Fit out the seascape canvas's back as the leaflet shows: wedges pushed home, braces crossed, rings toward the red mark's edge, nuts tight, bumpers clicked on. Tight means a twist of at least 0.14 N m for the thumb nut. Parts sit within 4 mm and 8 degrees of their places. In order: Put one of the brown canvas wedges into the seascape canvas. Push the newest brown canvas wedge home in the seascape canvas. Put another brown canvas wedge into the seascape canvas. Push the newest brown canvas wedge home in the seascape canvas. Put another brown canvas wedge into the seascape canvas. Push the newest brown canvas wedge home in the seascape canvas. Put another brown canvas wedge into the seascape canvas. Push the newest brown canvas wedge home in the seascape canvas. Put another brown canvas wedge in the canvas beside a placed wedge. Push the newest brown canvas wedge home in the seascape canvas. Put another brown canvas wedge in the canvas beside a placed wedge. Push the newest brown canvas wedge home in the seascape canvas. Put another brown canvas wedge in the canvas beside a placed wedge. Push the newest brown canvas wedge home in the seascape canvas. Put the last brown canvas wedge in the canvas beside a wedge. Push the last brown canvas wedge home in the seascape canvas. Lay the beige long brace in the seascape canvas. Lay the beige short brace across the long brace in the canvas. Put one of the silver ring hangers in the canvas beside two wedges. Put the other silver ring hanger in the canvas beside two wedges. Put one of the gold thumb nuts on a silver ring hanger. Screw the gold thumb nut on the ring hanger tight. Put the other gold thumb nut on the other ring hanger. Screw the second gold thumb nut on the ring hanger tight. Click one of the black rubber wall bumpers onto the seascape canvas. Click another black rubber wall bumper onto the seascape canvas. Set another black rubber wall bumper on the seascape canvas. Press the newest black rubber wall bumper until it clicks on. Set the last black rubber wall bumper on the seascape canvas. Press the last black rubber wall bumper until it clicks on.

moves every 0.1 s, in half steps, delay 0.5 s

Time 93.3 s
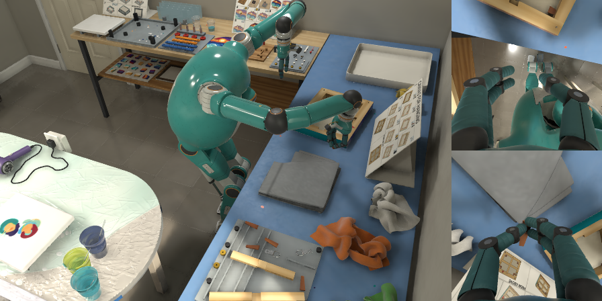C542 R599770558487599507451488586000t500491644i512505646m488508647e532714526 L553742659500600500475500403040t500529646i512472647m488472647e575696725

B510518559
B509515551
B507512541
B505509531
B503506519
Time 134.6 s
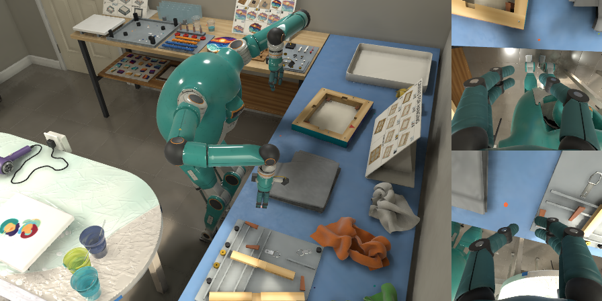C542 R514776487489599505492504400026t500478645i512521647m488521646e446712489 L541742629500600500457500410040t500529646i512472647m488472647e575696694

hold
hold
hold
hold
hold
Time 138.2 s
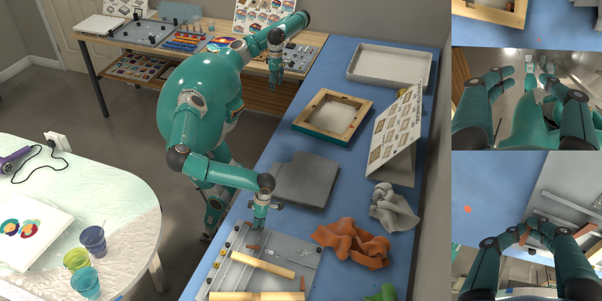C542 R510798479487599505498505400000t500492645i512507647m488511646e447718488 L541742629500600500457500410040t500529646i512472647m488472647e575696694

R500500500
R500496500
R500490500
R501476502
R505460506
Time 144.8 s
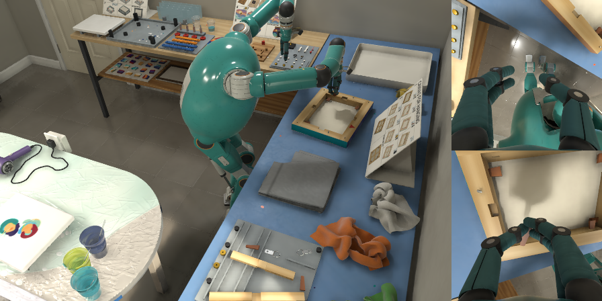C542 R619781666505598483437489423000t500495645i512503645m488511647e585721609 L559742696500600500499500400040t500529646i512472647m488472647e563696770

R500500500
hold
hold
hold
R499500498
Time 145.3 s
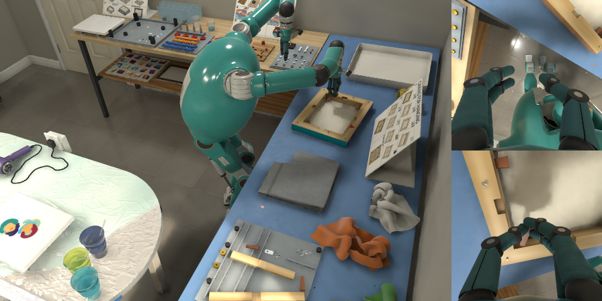C542 R620786670505598483437490423000t500495645i512503645m488511647e584724613 L559742696500600500499500400040t500529646i512472647m488472647e563696770

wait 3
R500514500504494505500
R498528504508490509500
R495538507510488512500
R494540508513486512500
R495528507509490508500
R498514504
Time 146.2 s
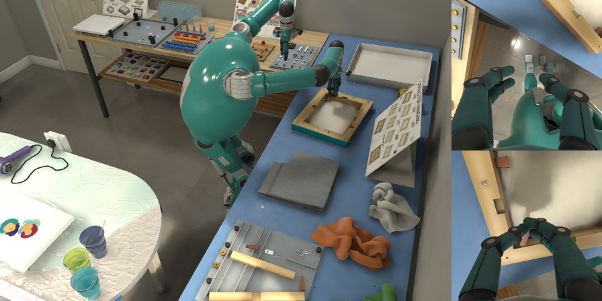C542 R620786670505598483437490423000t500495645i512503645m488511647e584724613 L559742696500600500499500400040t500529646i512472647m488472647e563696770

R497504503
hold
hold
hold
R500502500501498502500
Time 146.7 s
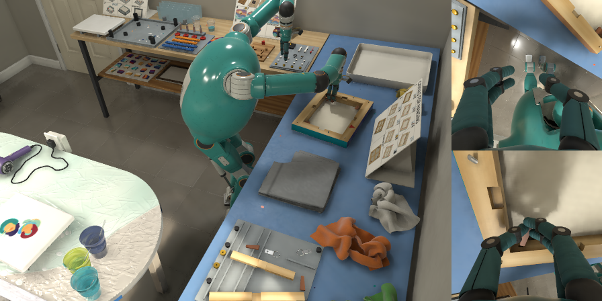C542 R619795672497600492446492416000t500495645i512503645m488511647e584730611 L559742696500600500499500400040t500529646i512472647m488472647e563696770

R500504503503498503500
R500506503504500505500
R497506503
R495506504501498502500
R495504504
R497504503
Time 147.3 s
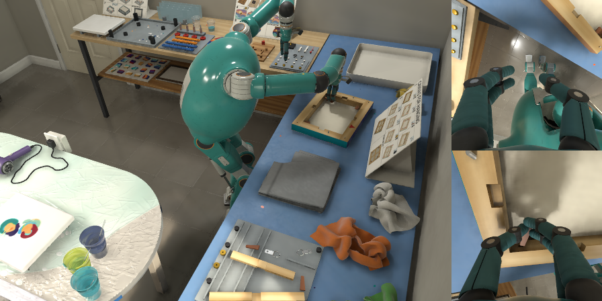C542 R619795672497600493447492415000t500495645i512503645m488511647e584731611 L559742696500600500499500400040t500529646i512472647m488472647e563696770

R497506503
R497506503
R497502503
R495500504497500497500
R495498504496500495500
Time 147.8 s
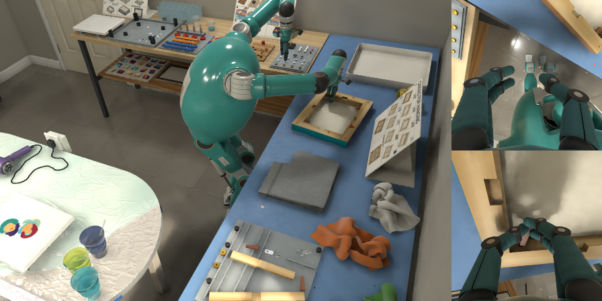C542 R618797673495600494448492415000t500495645i512503645m488511647e584732612 L559742696500600500499500400040t500529646i512472647m488472647e563696770

R497498505495500497500
hold
R500498500
hold
hold
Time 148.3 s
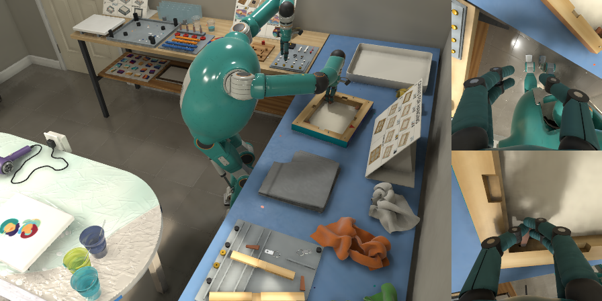C542 R617797674496600493448492415000t500495645i512503645m488511647e584732612 L559742696500600500499500400040t500529646i512472647m488472647e563696770

hold
R500500500499500498500
R500498503497500497500
R497496505496500495500
R495496507495500497500
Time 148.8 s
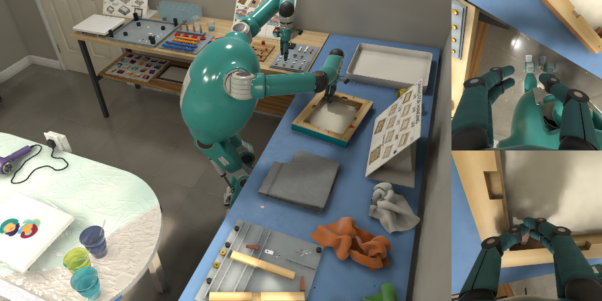C542 R616797674497600491448491415000t500495645i512503645m488511647e584731613 L559742696500600500499500400040t500529646i512472647m488472647e563696770

R495496507495500497500
hold
R498498501
hold
hold
hold
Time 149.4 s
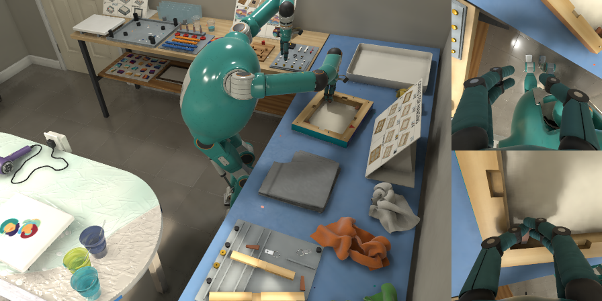C542 R616796675500599488447490416000t500495645i512503645m488511647e584731615 L559742696500600500499500400040t500529646i512472647m488472647e563696770

Rt500505497i500497499m500493497
R497500500t500499499i500503500m500497498
Rt500493500i500509501m500501499
Rt500491501i500511501m500503500
Rt500491501m500504501
Rt500495501
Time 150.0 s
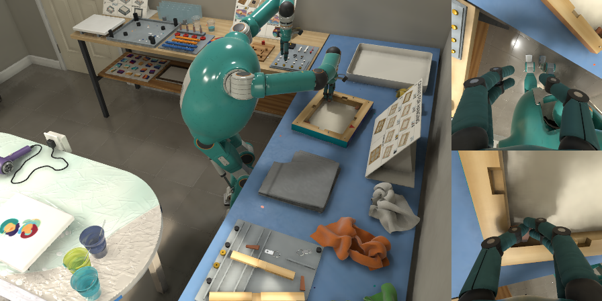C542 R616796676501599487447489416000t500495645i512503645m488511647e584730616 L559742696500600500499500400040t500529646i512472647m488472647e563696770

R500500497
R502500493503500500500
R504500486508500501500
R507500478514500501500
R509502474515500503500
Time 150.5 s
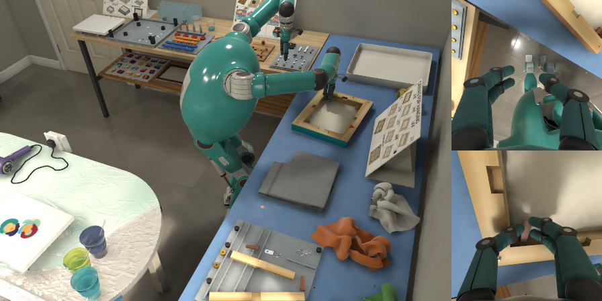C542 R615796675501599487447489416009t500486645i512512646m488513646e584730616 L559742696500600500499500400040t500529646i512472647m488472647e563696770

R508504475514500501500
R503506479511500501500
R497512481
R492512488
R489510496
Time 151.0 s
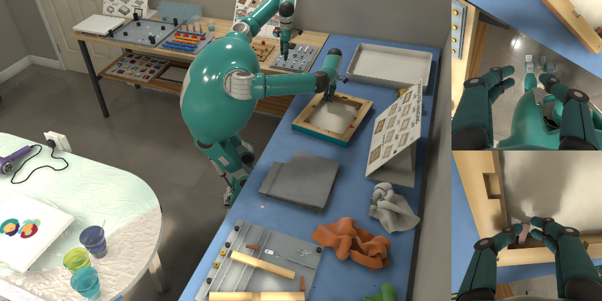C542 R616796673500600493447494415012t500485645i512514646m488514646e585731609 L559742696500600500499500400040t500529646i512472647m488472647e563696770

R491506502
R494500505
R497496508
R499496511
R502496512
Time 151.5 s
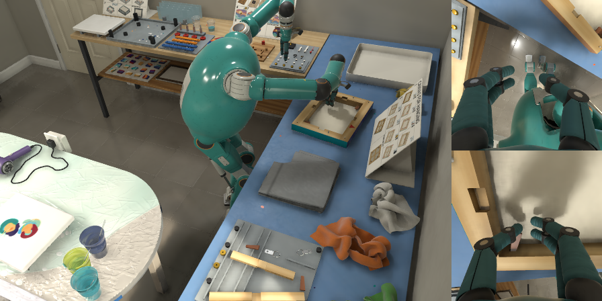C542 R616798668499600501447500415012t500485645i512514646m488514646e585733600 L559742696500600500499500400040t500529646i512472647m488472647e563696770

R502498509
R505500503
R509502498
hold
R503500497
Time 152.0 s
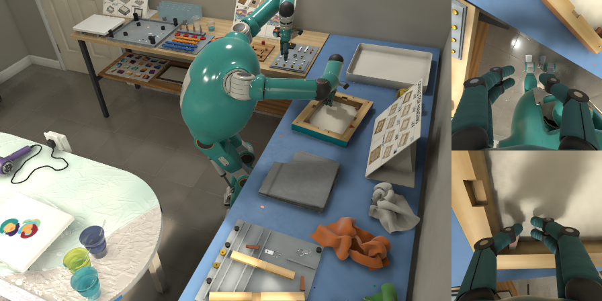C542 R615798669499600501447500415012t500485645i512514646m488514646e585733601 L559742696500600500499500400040t500529646i512472647m488472647e563696770

hold
hold
hold
R498502501
R497502503502498499500
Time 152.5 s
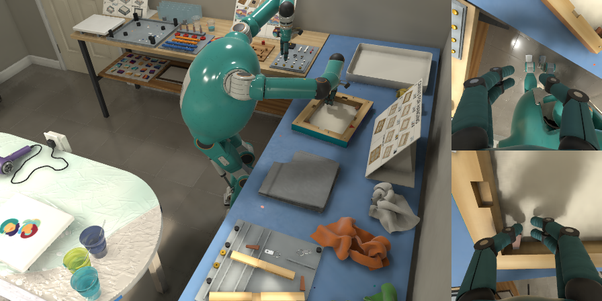C542 R616798670499600501447500415012t500485645i512514646m488514646e585733602 L559742696500600500499500400040t500529646i512472647m488472647e563696770

R494500502
R493500504
R492500506
R492498506
R491498505
R491498505
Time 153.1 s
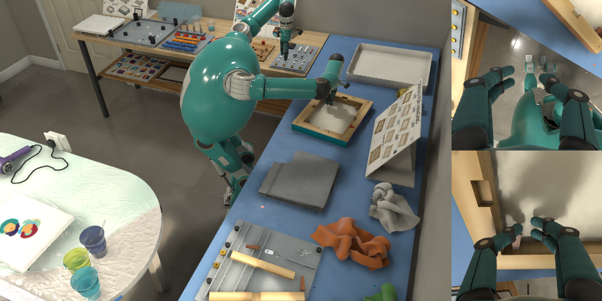C542 R616798670500600501448501415012t500485645i512514646m488514646e585733602 L559742696500600500499500400040t500529646i512472647m488472647e563696770

R494498505
R495498504
hold
R497500503
Rt500501500
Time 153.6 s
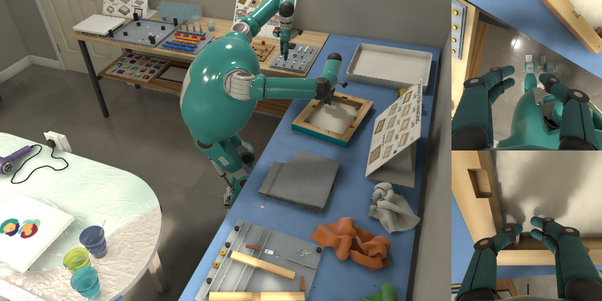C542 R614798671500600501448501415012t500485645i512514646m488514646e585733602 L559742696500600500499500400040t500529646i512472647m488472647e563696770

hold
hold
R499496498t500495500i500504500m500505500
R499490496t500492500i500506500m500506500
R502474490t500492500
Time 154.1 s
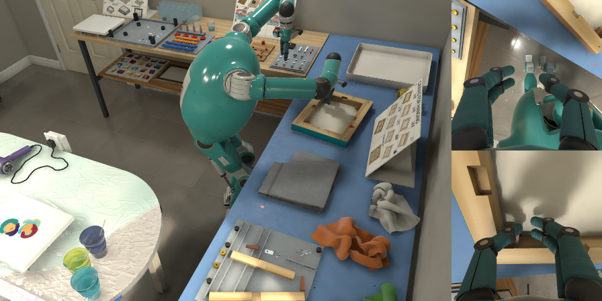C542 R613797672500600501448501415012t500485645i512514646m488514646e585733602 L559742696500600500499500400040t500529646i512472647m488472647e563696770

R504458480500502500500
R504448468t500499500
R506448448500504500500t500501500
R506458427498504501500t500502500
R504468410497506500500
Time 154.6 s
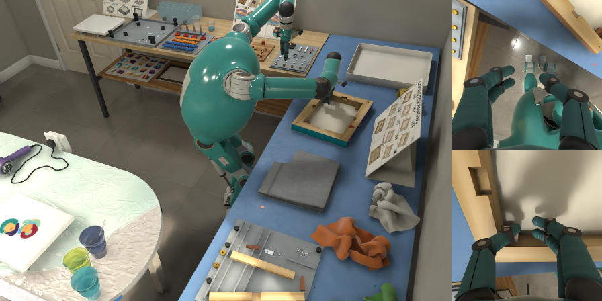C542 R613796671500600501448501415021t500480645i512518646m488518646e585732602 L559742696500600500499500400040t500529646i512472647m488472647e563696770

R504478400497508500500
R505484395497508500500
R506486393497506500500
R506484393497506500500
R506484393497508500500
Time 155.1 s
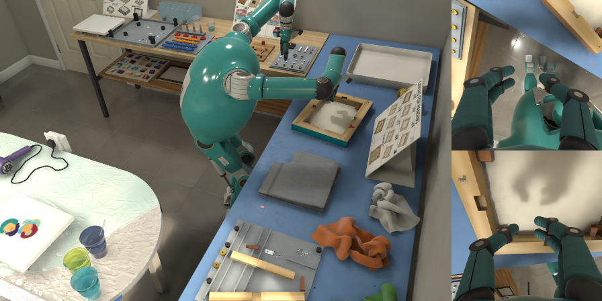C542 R615783657500600501445501416024t500478645i512520646m488520647e584726591 L559742696500600500499500400040t500529646i512472647m488472647e563696770

R504484394497508500500
R504484394499508498500
R504484394497508500500
R506484393496508498500e456482448
R507484394496506498500e454480452
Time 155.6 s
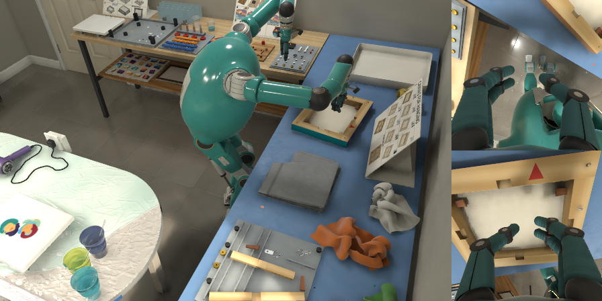C542 R616778627502600498439500420024t500479645i512520646m488520647e576722568 L559742696500600500499500400040t500529646i512472647m488472647e563696770

R504484394497506500500e452480457
R504486397497508500500e453486461
R505488407497508500500
R503490421497506500500
R503490442499504498500
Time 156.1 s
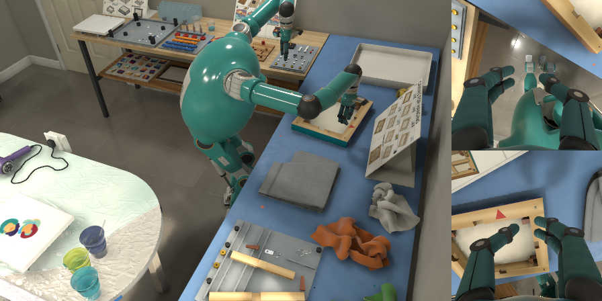C542 R618774598503600496434499425024t500479645i512520646m488520647e564718550 L559742696500600500499500400040t500529646i512472647m488472647e563696770

R501494465
R501498486
R502500496
hold
hold
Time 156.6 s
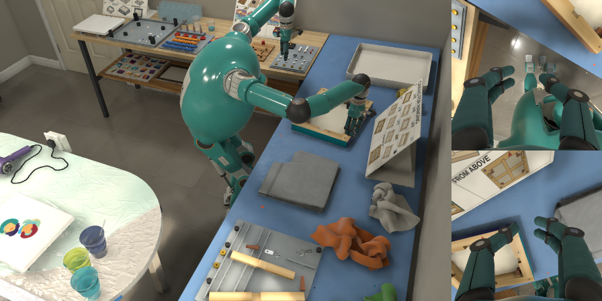C542 R619770572503600493429498430024t500479645i512520646m488520647e553715540 L559742696500600500499500400040t500529646i512472647m488472647e563696770

hold
B500498499
B499494496
B498490493
B497486491
B497482489
B496478486
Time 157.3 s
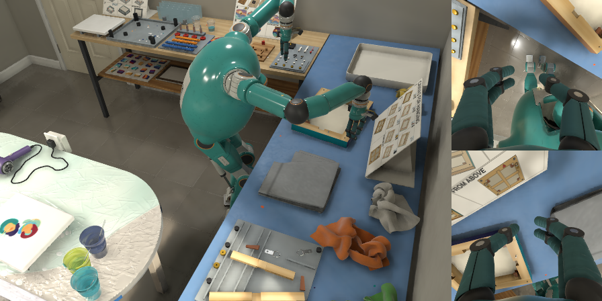C542 R620770569503600493429498430024t500479645i512520646m488520647e551714539 L559742696500600500499500400040t500529646i512472647m488472647e563696770

B496475484
B495472483
R499500498 B494470481
B494468479
B494466478
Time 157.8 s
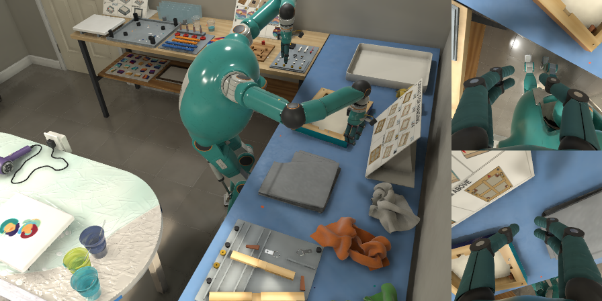C542 R616770559503600493427498432024t500479645i512520646m488520647e547714531 L559742688500600500496500400040t500529646i512472647m488472647e565696761

B493464477
B493464477
B493463476
B493463476
B493464476
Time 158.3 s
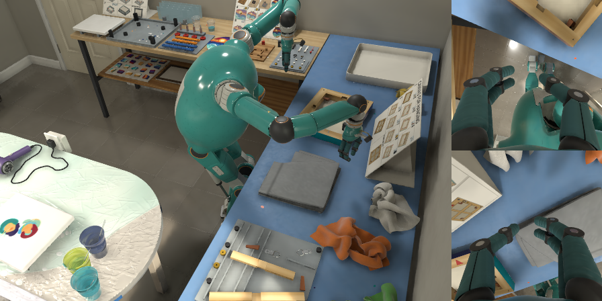C542 R605770535503600493422498437024t500479645i512520646m488520647e534714511 L557742667500600500489500401040t500529646i512472647m488472647e568696740

B494464477
B494465478
B494468479
B494470481
B495472482
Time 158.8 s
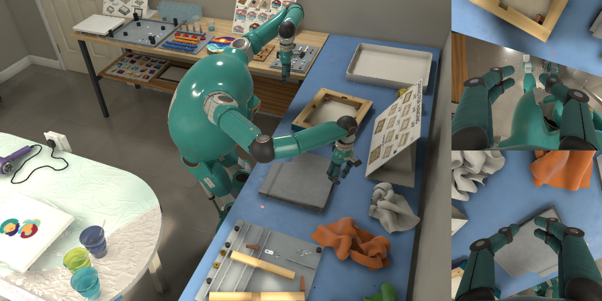C542 R588770504502600493417498444024t500479645i512520646m488520647e515714487 L553742640500600500480500402040t500529646i512472647m488472647e570696712

B495475484
B496478486
B497481488
B498485490
B498489493
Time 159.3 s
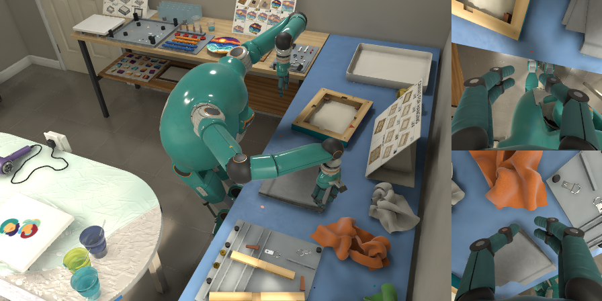C542 R571770477502600493413498452024t500479645i512520646m488520647e497714467 L547742616500600500472500404040t500529646i512472647m488472647e570696686

B499494496
B499497498
hold
hold
hold
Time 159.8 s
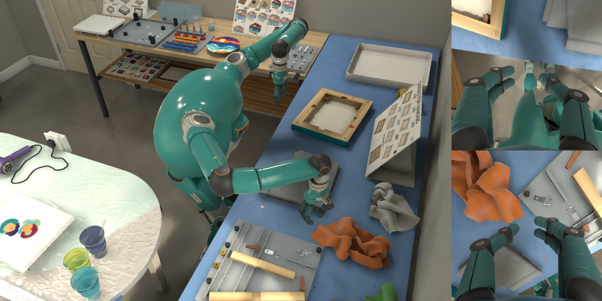C542 R559770461501600493410498456024t500479645i512520646m488520647e484714455 L542742601500600500467500406040t500529646i512472647m488472647e569696670

R498502488500502500500t500501500i500499500m500499500
R494504474497506500500t500503499i500498500m500498499
R485506452494510500500t500501500i500499500m500499500
R481508432494514500500
R478510416493520501500
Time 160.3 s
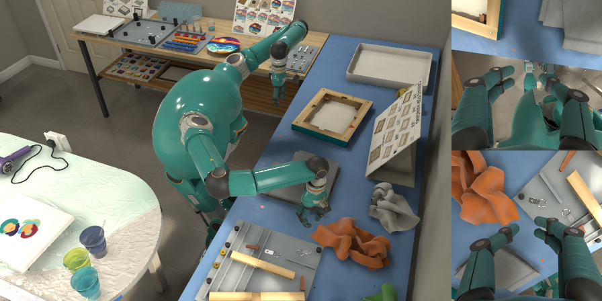C542 R557770459501600493410498457024t500479645i512520646m488520647e482714453 L541742599500600500466500406040t500529646i512472647m488472647e569696667

R475512406490522501500
R475518409492518499500
R478526416493514501500
R480538425496510501500
R484548438497506500500
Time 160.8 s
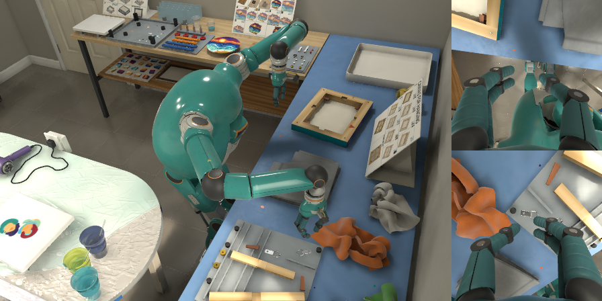C542 R554771447500599489406497466021t500480645i512519646m488519646e479714452 L541742599500600500466500406040t500529646i512472647m488472647e569696667

R487548451497504500500
R490544461
R494532474
R496520483
R498510491
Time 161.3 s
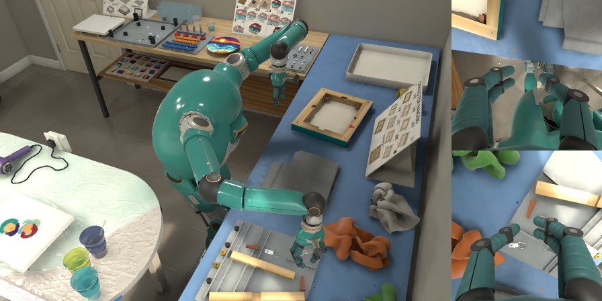C542 R548779423498599484402494480022t500480645i512519646m488519646e477717451 L541742599500600500466500406040t500529646i512472647m488472647e569696667

hold
hold
hold
hold
hold
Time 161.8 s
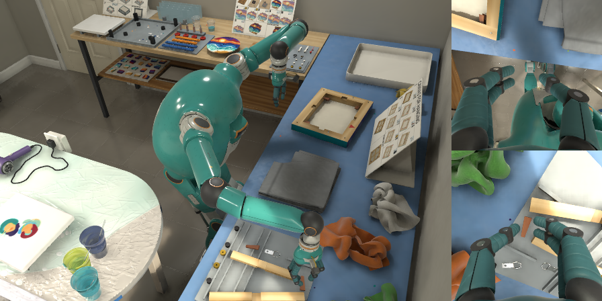C542 R546788415497598483402494481022t500480645i512519646m488519646e478721451 L541742599500600500466500406040t500529646i512472647m488472647e569696667

R501500502
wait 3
R498512501
R498526501
R497538500
R496542501
R497532500
R499522498
R500512500
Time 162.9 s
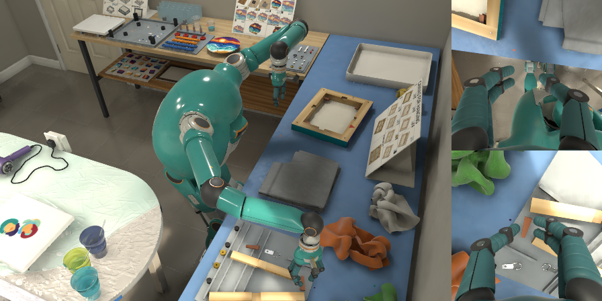C542 R546789415498598483402494481022t500480645i512519646m488519646e477722451 L541742599500600500466500406040t500529646i512472647m488472647e569696667

R500508500
R500504500
hold
hold
hold
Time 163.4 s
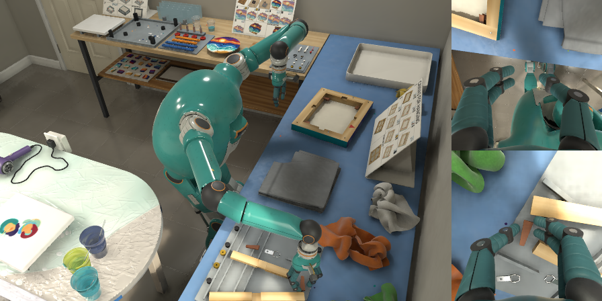C542 R545798415498598483402494481022t500480645i512519646m488519646e478726451 L541742599500600500466500406040t500529646i512472647m488472647e569696667

Rt500499500
hold
R500502500
hold
R500502500
Rt500499501
hold
Rt500504500i500496500m500495500
Rt500505500
Rt500505500i500496500m500495500
Rt500505500i500496500m500495500
Rt500505500i500496500m500495500
Rt500505500i500496500m500495500
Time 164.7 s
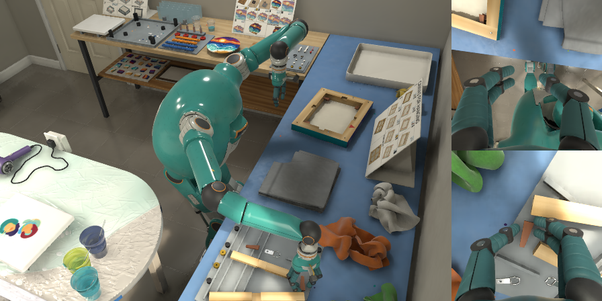C542 R545799415498598483402495481021t500480645i512519646m488519647e478726451 L541742599500600500466500406040t500529646i512472647m488472647e569696667

Rt500505500i500496500m500495500
R500502500t500499500i500496500m500499500
R500502500i500496500
Ri500496500
Ri500496500
